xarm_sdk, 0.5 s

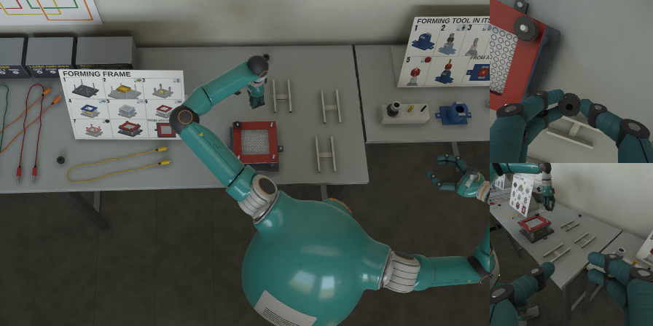R 399 -217 321, 23 86 -45, 97 -24 4, 40, tips 0 -29 146, 12 28 146, -12 28 146. L 422 434 131, 0 1 -100, 62 78 1, 17, tips 0 17 145, 12 -17 146, -12 -16 146. Base. Camera -351 137 1784, 31 12 -94, 47 -88 4
right.set_servo_cartesian([399.3, -216.6, 321.4, 174.7, -63.0, 81.0])
right.set_gripper_position(272)
right.move_thumb(0.0, -29.4, 145.8)
right.move_index(11.5, 28.3, 146.2)
right.move_middle(-11.5, 27.9, 146.3)
left.set_servo_cartesian([422.2, 433.5, 130.6, 179.5, -0.1, 141.4])
left.set_gripper_position(111)
left.move_thumb(0.0, 17.0, 144.6)
left.move_index(11.5, -17.0, 146.4)
left.move_middle(-11.5, -16.3, 145.9)
base.move(0.0, 0.0, 0.0)

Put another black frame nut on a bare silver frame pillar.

right.move_thumb(0.0, -29.2, 145.8)
right.move_index(11.5, 27.7, 146.2)
right.move_middle(-11.5, 28.1, 146.3)
left.set_servo_cartesian([389.2, 355.2, 143.7, 179.6, 0.1, 194.0])
left.set_gripper_position(8)
left.move_thumb(0.0, -2.3, 135.5)
left.move_index(11.5, 0.1, 139.5)
left.move_middle(-11.5, -2.3, 140.2)
base.move(0.0, 0.1, 0.0)
